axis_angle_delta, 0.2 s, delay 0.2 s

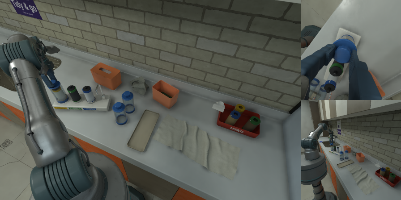R 370 650 204, 0 1 -100, 82 58 0, 40. Base. Camera 49 -263 901, 56 34 -76, 53 -85 1

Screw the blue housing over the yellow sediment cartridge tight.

position: 0.3 -0.7 -0.1; rotation: -0.01 0.00 -1.00 18.7; gripper: 3.1
base: 0.0 0.0 0.0
